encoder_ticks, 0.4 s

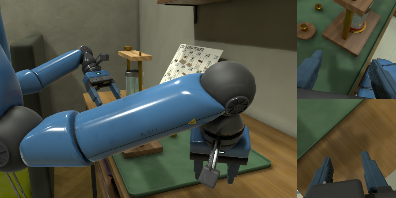R joints 21 13 98 27 -103 -70, 535 -279 95, 25 39 -89, 85 -53 0, 50. L joints 30 -4 113 50 -107 100, 425 227 111, 30 -68 -67, -92 -40 0, 80. Torso joints 756. Base. Camera 264 -647 378, 32 90 -29, 94 -34 0
2282,2195,3161,2360,876,1248,50,2391,1999,3331,2621,831,3184,80,756,0,0,2048

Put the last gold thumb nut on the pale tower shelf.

2218,2204,3142,2377,895,1257,50,2391,2000,3330,2621,831,3183,80,756,0,0,2048
